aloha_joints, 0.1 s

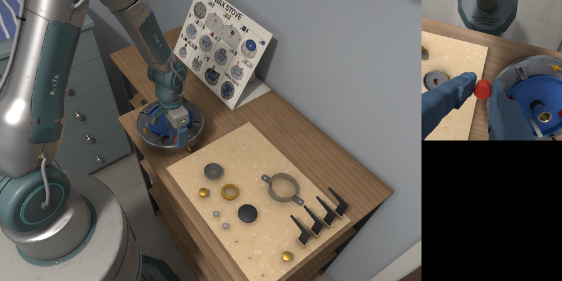R joints -12 33 128 -1 19 25, 433 81 102, -1 -1 -100, 21 98 -1, 26. Torso joints 247. Camera 70 -460 893, 43 45 -78, 72 -69 -1
[-0.204, 0.570, 2.242, -0.026, 0.340, 0.437, 0.29, 0.247]

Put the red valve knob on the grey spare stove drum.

[-0.324, 0.563, 2.268, -0.009, 0.319, 0.526, 0.22, 0.247]
